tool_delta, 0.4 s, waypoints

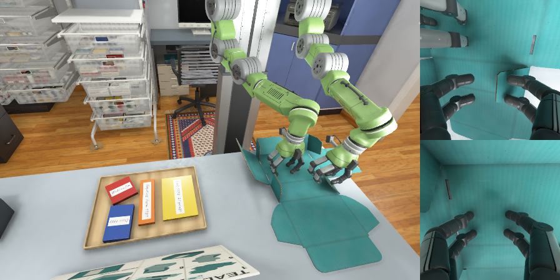R 309 602 543, 1 100 -1, 98 -1 19, 52, tips 19 -34 147, 18 34 147, -18 32 146, -18 -33 146. L 423 576 473, -26 97 -5, 95 26 18, 48, tips 18 33 131, 18 -32 131, -18 -32 131, -18 32 131. Base. Camera 1500, 3 65 76, 100 -5 0

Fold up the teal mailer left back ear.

R504500519501501501517t499503500i500520502m500500500r500492502 L500486537500500500498t500499499i500500500m500501500r500500500 B500500500
